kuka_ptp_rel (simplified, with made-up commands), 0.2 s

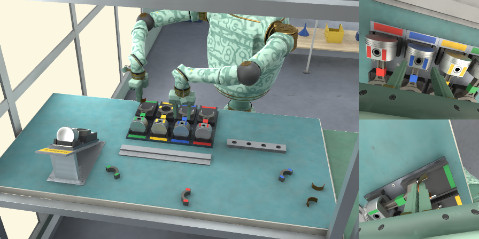R joints 81 39 -95 89 106 -92 -38, 498 -220 96, 0 0 -100, -90 -44 0, 3. L joints 89 17 -103 89 111 -89 139, 458 48 117, -1 -1 -100, 64 -77 0, 50. Torso joints 400. Base. Camera 1468 1191 1152, -54 -62 -57, -76 65 1

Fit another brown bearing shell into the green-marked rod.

R: PTP_REL {A1 -0.75, A2 -1.64, A3 -0.02, A4 1.88, A5 -1.43, A6 -0.48, A7 -4.35}
R: GRIP(0.2)
L: PTP_REL {A1 -0.02, A2 0.04, A3 0.01, A4 -0.01, A5 -0.01, A6 0.02, A7 -0.05}
